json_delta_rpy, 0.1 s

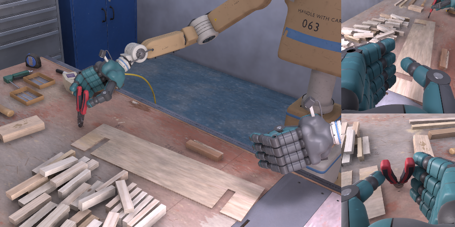R 695 -625 122, 87 -13 -47, -15 -99 0, 54, tips 0 -41 180, 43 39 183, 14 39 183, -14 39 183, -43 39 183. L 676 106 232, 42 -82 -39, -89 -45 0, 9, tips 0 19 181, 43 -16 184, 14 -16 184, -14 -16 184, -43 -16 184. Camera 1590 529 886, -67 -55 -50, -65 76 3

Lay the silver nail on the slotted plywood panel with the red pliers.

{"right": {"position": {"x": -2.7, "y": 0.8, "z": -0.6}, "rotation": {"roll": 0.1, "pitch": -0.2, "yaw": -0.2}, "grip": 0.25}}
